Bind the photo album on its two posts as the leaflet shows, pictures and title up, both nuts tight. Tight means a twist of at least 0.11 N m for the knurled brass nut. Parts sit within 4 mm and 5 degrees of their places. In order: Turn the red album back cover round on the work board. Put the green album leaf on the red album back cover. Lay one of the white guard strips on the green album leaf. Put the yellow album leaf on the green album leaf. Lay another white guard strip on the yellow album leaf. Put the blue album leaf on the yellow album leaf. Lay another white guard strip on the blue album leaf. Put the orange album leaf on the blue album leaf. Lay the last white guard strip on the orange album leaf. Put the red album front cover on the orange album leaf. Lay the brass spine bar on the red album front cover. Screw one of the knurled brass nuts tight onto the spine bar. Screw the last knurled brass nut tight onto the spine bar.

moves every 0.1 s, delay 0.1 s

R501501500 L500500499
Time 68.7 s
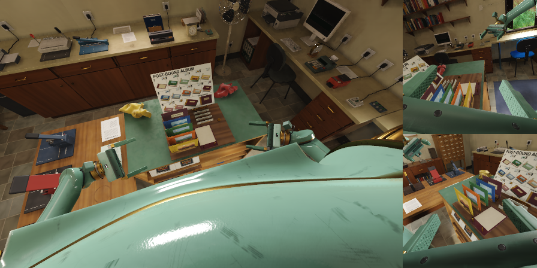C562 R557638324408529526524489597110e617589245 L442625296587511548540543419110e405596199 E483562

L502501499
L506501500501500502500
L510502503504500504500
L512505507506500507500e496501512
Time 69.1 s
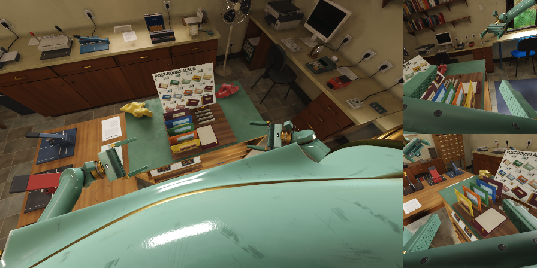C562 R559638324408530526524489597110e619588245 L444626297587511548539546420110e408597200 E483562

R503503499 L510507511508500509500e495500515
L507509515510500512500e496501517
L508511519513500514500e498502518
L509511523516500517500e499503519
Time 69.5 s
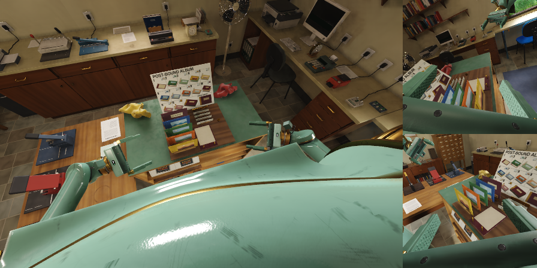C562 R557638324408529526523489597110e616589246 L446629304584518551529564429110e405599205 E483562

L511511526518501520500e500503521
L514509529521501523500e500503522
L516506532525502526500e500502524
L518502535528503529500e501501526
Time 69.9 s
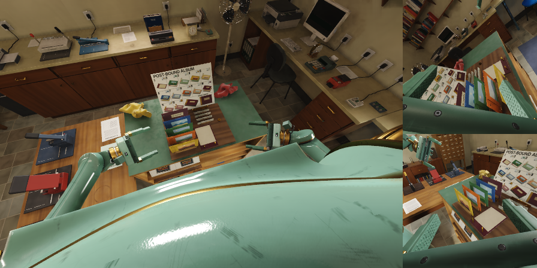C562 R557638324408530526523489597110e617589246 L452633317578528556502589454110e408601214 E483562

L519498539531503532500e502501528
L519493542534504535500e502500530
L520485544538505538500e503499531
L522475546542505540500e504497533
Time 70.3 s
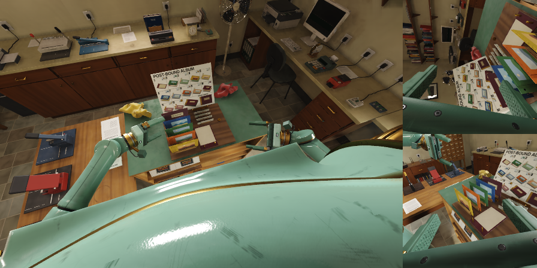C562 R557638324408530526523489597110e617589246 L459629336566532568453588504110e411601227 E483562

L525465546546506542500e504495534
L530452545550506545500e503492537
L536438542554505547500e501488540
L541427535557504546500e498483542
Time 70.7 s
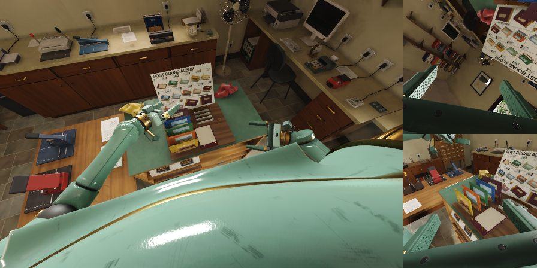C562 R557638324408530526523489597110e617589246 L471609356556515582417517553110e415600242 E483562

L545419525560503544500
L550414511562503542500
L557413496563504539500
L562419480564505536500
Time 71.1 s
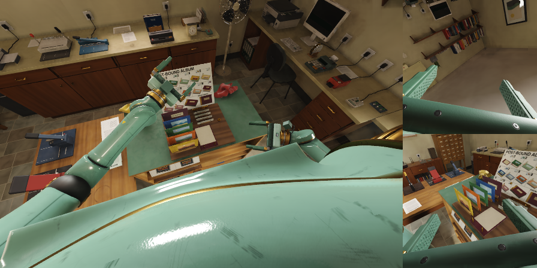C562 R557638324408530526523489597110e617589245 L491573362562476575439425526110e419592260 E483562

L565428464565507533500
L565442450564509530500
L563459440564512528500e494457533
L558478433564515526500e495455531
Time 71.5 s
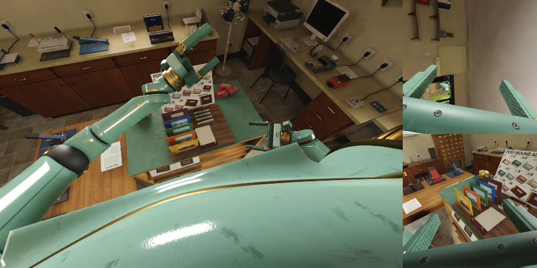C562 R557638324408530526523489597110e617589246 L518548343585457531478418447110e421577276 E483562

L549497431562518524500
L538516434558521523500
L526530439556523522500
L512541447552525522500
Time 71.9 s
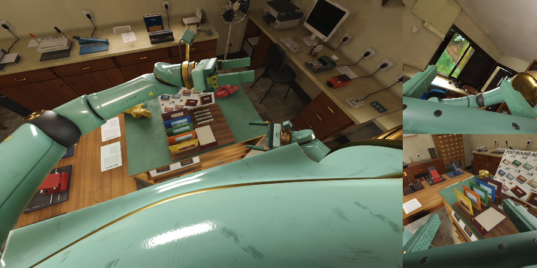C562 R557638324408530526523489597110e617589245 L534553315596487476474482405110e424560287 E483562

L500548457547527522500
L488551470542527522500
L478550482538527522500
L470546492534527522500e500465505
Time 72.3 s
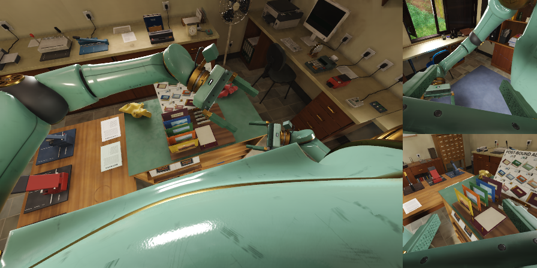C562 R557638324408530526523489597110e617589245 L528574302576541450437526426110e428543293 E483562

L465540500529525522500e498470502
L463533506525522522500e496471500
L462526511522520520500e496473500
L464519514518518519500e497474499
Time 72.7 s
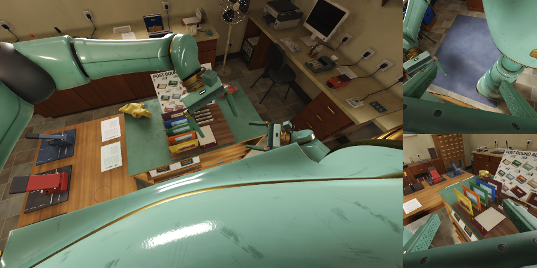C562 R557638324408530526523489597110e617589246 L512589305541579454410524463110e431532294 E483562

L466513514515516518500e498477499
L470509514512513516500e494480497
L476505512509510513500e493484497
L481502510507508511500e492488497
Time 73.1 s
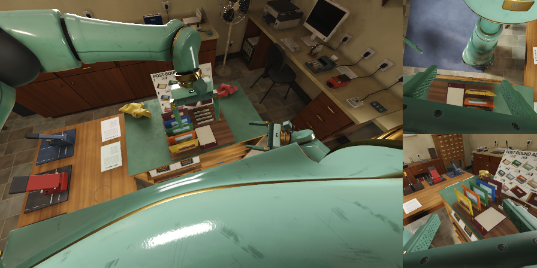C562 R557638324408530526523489597110e617589246 L498592312513593465402508484110e434524294 E483562

L486502508505505508500
L493501505503503505500
L498501501
hold
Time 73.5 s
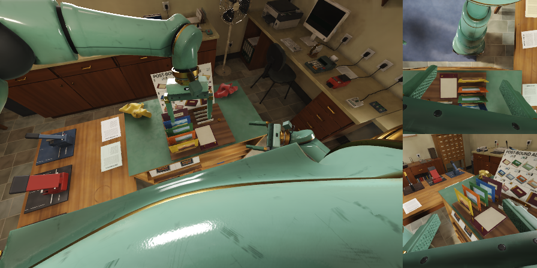C562 R557638324408530526523489597110e617589246 L493592314504595469400500490110e435522294 E483562

hold
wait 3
L504501499
L505502499
hold
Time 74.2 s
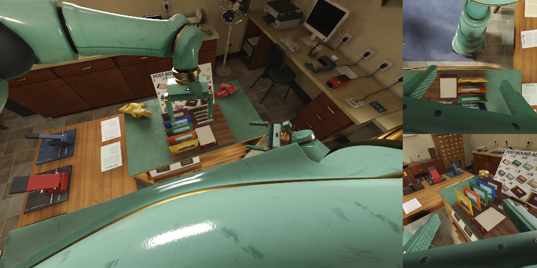C562 R557638324408530526523489597110e617589246 L494592314504595469400500490110e436522294 E483562

hold
hold
hold
R499498503500498500500
R494491509500496501500
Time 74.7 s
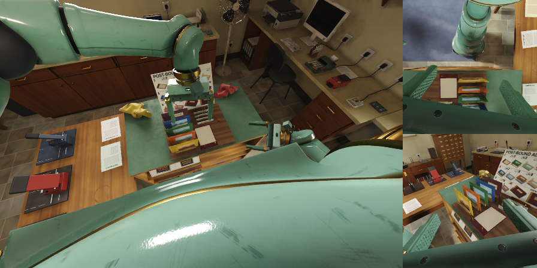C562 R556637325408530525522489597110e617589247 L494592314504595469401500490110e436522294 E483562

R489483516500493501500
R485476521499490500500e501500534
R484468525498488499500e501497542
R485462527498486497500e502491549
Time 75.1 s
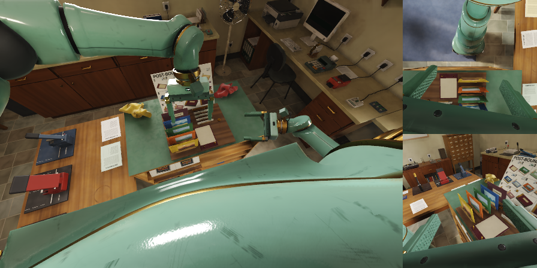C562 R549626334405530512509490599110e618587259 L494592314503595469400500490110e436522294 E483562

R489458527498487494500e503485551
R494456526498489491500e503479550
R500455523498491488500e503475547 L502500499
R505456520498494487500
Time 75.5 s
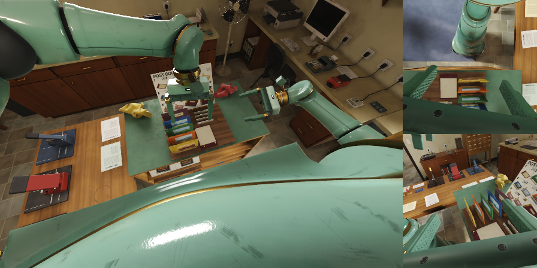C562 R545607345409542494491494599110e622577279 L494592314503595469400500490110e436522294 E483562

R510461517498497487500
R513465514498499488500
R513471511498501490500
R512478508499502492500
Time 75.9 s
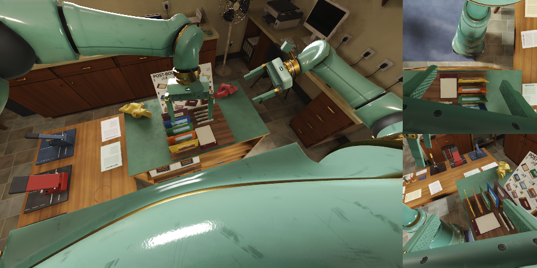C562 R549590352419558491488499599110e624565289 L494592314503595469400500490110e436522294 E483562

R509487504500501495500
R506495500500500498500
hold
hold
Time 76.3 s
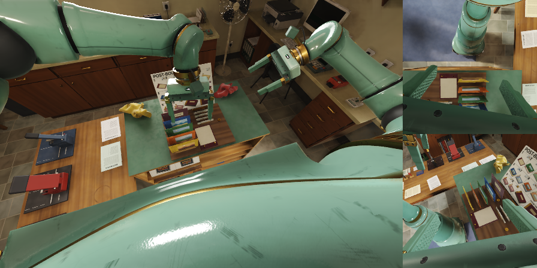C562 R551586354422562491489500599110e625562290 L494592314504595469401500490110e436522294 E483562

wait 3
R504503497
R505503497
hold
R503502498
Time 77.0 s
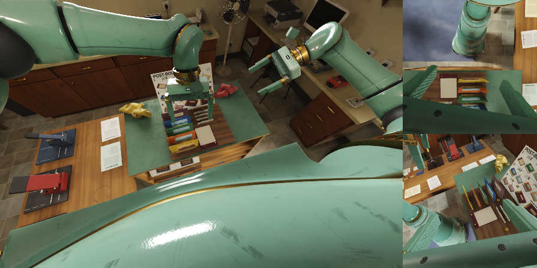C562 R551587354422562492489500599110e626562290 L494592314504595469401500490110e436522294 E483562

hold
hold
B500498501
B502492505
B505483510
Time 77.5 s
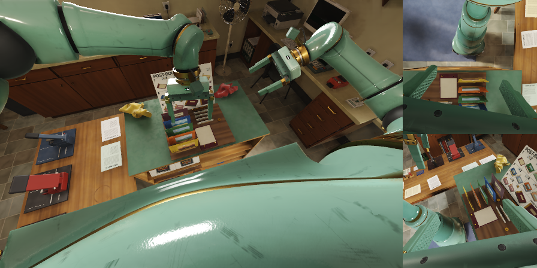C562 R551587354422562492489500599110e625562291 L493592314504595469401501490110e435522295 E483562

B508473516
B511464522
L495503506500500500500 B513459527
L492503504 B515456531
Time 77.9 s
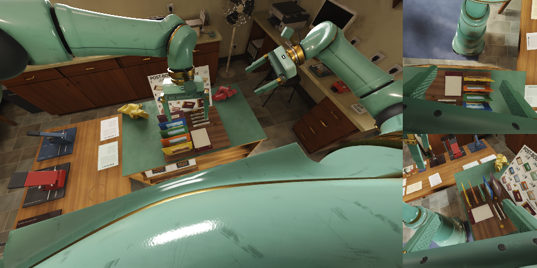C562 R546588354421561491489500599110e616564293 L488592315503595469400500490110e425522295 E483562

B516454533
B516453532
B514454530
B513458527
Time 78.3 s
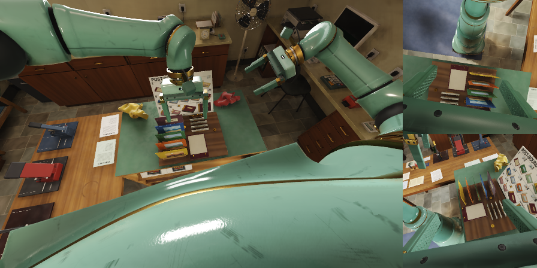C562 R547587354422561491489500599110e618563293 L489592315503595469400500490110e427522295 E483562

B511464522
B508472517
B506482512
B503492506
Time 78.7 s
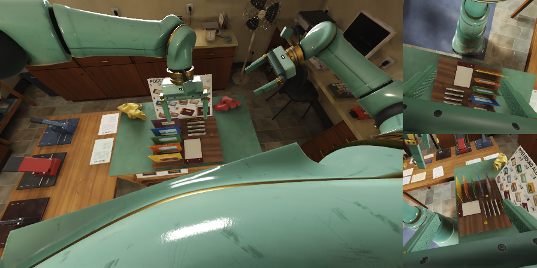C562 R547588354421561491489500599110e618563292 L489593315503595469400500490110e427522294 E483562

hold
hold
hold
hold
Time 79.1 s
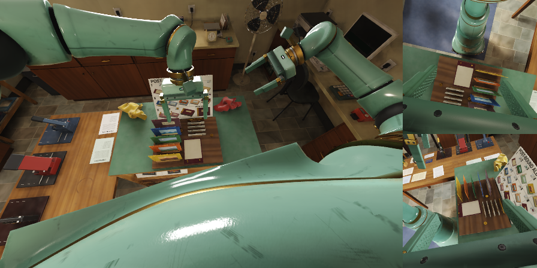C562 R547587354422561492489500599110e619564293 L489592315503595469400500490110e427522295 E483562

hold
hold
hold
hold
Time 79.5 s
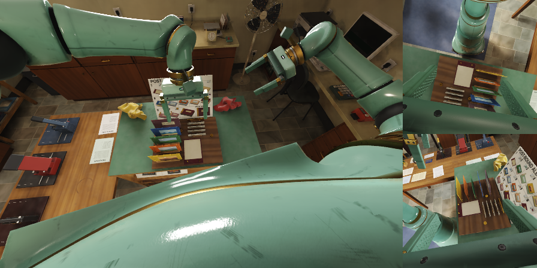C562 R547587354421561491489500599110e618563293 L489593315503595469400500490110e427522295 E483562

hold
hold
R500503500 L500503500
R500506499e502500501 L500506500e500503500
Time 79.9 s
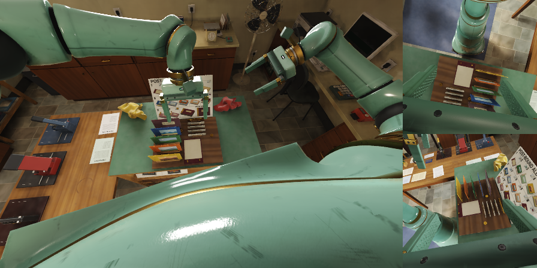C562 R547588354422561491489500599110e618564293 L489593315503595469400500490110e427523295 E483562

R500510499e503503501 L500510499e500507500
R500513499e503507501 L500514499e500511500
R500517500e502511501 L500517500e500514500
R500521500e502514501 L500521500e500517500
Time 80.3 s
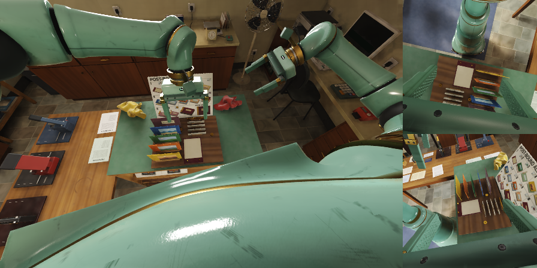C562 R547588354422561492489500599110e619561293 L489593315503595469400500490110e427523295 E483562

R500525500e502516501 L500524499e500520500
R500527500e501518500 L500527499e499522500
R500524499e501517500 L500524499e500520500
R500521499e502516500 L499521500e500517500
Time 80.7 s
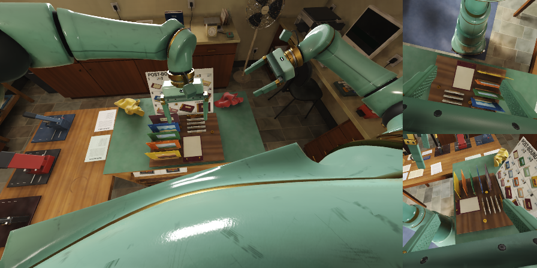C562 R547589354421561491489500599110e620561293 L489594315503595469400500490110e427524295 E483562

R500521499e501517501 L500522500e499518500
R500520500e501516501 L500521499e499518500
R499521500e501516501 L500521499e499517500
R500521499e501517501 L500520500e499517500
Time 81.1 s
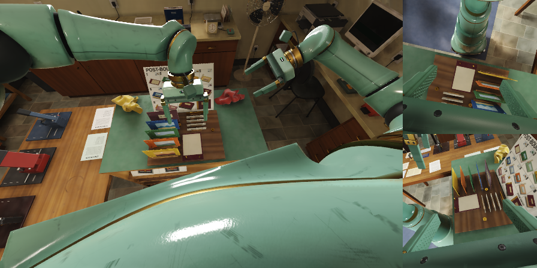C562 R547589354422561492489500599110e620560293 L489595315503595469400500490110e427523295 E483562

R500520499e501517501 L500519500e500517500
R500521499e501517501 L500521500e499518500
R500521500e501517501 L500522499e499518500
R500520500e501517501 L500521499e499518500
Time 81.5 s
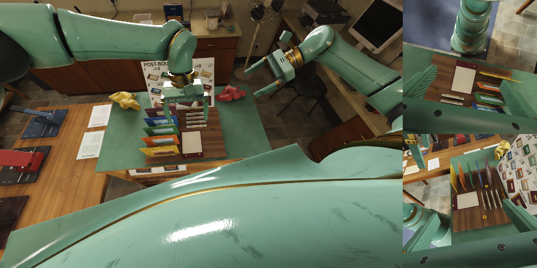C562 R547589353422561491489500599110e621559293 L489594314503595469400500490110e427523295 E483562

R500521500e501518501 L499521500e499519501
R500522499e501518501 L500521500e499519501
R500523499e501518501 L500522499e499519501
R500521500e501517501 L500522499e499518501
